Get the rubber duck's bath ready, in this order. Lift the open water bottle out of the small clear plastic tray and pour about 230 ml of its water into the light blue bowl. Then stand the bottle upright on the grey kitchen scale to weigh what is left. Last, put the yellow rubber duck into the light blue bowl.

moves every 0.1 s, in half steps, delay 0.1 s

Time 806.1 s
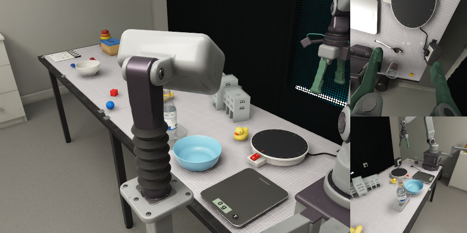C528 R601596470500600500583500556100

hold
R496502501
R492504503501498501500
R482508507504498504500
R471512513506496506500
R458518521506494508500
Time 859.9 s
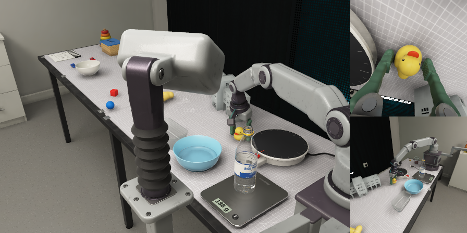C528 R551667522512599512429500571056

hold
hold
hold
R500500500500500500492
hold
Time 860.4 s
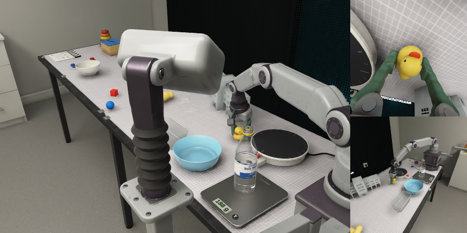C528 R551667522512599512429500571044

hold
hold
hold
hold
R500494500
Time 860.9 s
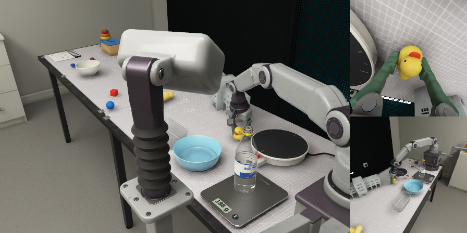C528 R551667522512599512429500571037

R500488500
R500478500
R500468500
R500460500
R499456499
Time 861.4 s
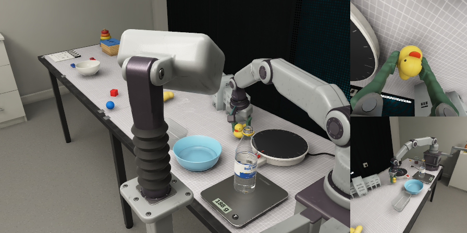C528 R551663522512598512429500571037

R496456496
R491456494
R486460489
R480466483
R474474478
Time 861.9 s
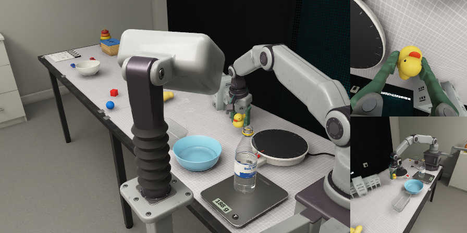C528 R549651521512598512429500571037

R470480474
R464484468
R460484467
R456488465
R453494463
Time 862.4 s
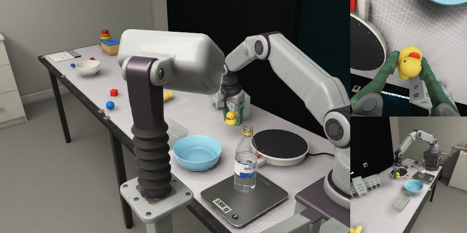C528 R539645512512598512429500571037

R450498460
R448498458
R450500457
R451502458
R451502461
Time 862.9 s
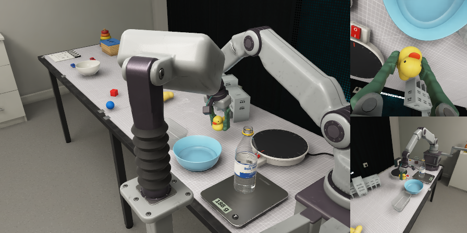C528 R525645501513598512429500571037

R454504461
R455504463
R457504464
R461508468
R466514472
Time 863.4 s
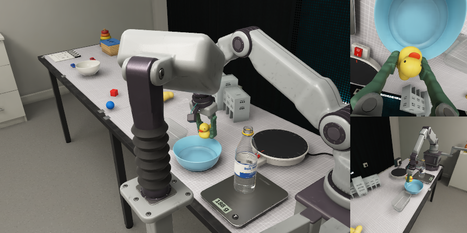C528 R514646492513598512429500571037

R470520476
R476524479
R484526488
R491528492
R496528496
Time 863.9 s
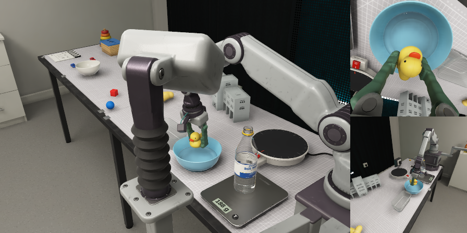C528 R507651486513598512429500571037

R499526499
R500526500
R500526500
R500524500
R500520500
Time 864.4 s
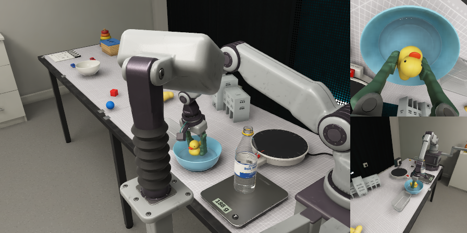C528 R506659486513599512429501571037

R500516500
R501510501
R500508500
R500508500
hold
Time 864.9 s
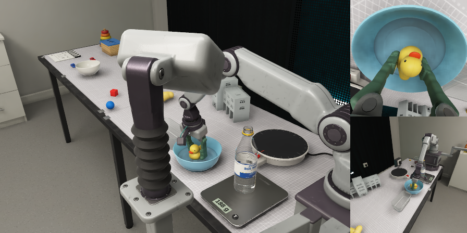C528 R506663486512599512429500571037

hold
hold
R500500500500500500515
hold
hold
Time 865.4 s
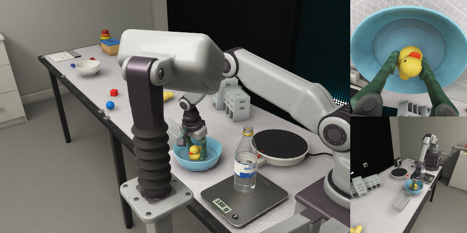C528 R506663486512599512429500571039

hold
R500498500500500500518
hold
hold
hold
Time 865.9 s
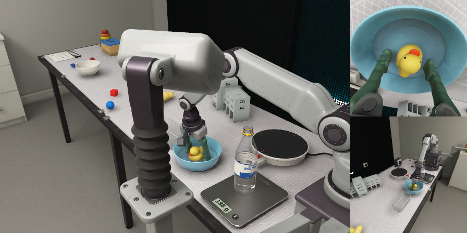C528 R506663486512599512429500571070

R500498500
R501492499
R501482499
R500470500
R500456500500500500510
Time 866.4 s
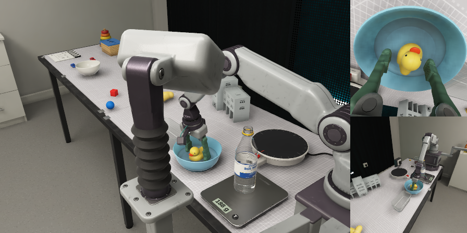C528 R506660485512599512429500571070

R500446500
R511438505500500500519
R530436512
R548436522500500500510
R563436530
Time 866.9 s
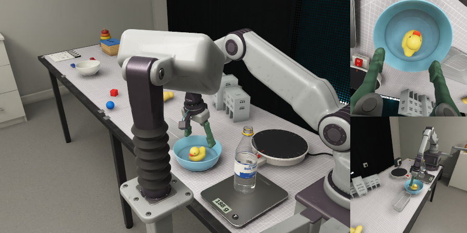C528 R511645487512599512429500570097

R568436533
R564440531
R551448525
R533458515
R519470507
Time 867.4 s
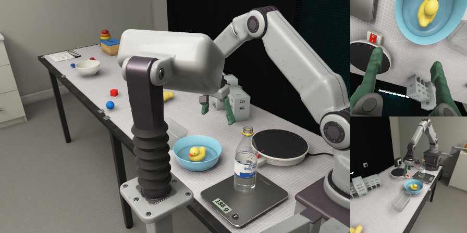C528 R526629495512599512429500570100

R507480504
R501490501
hold
hold
hold
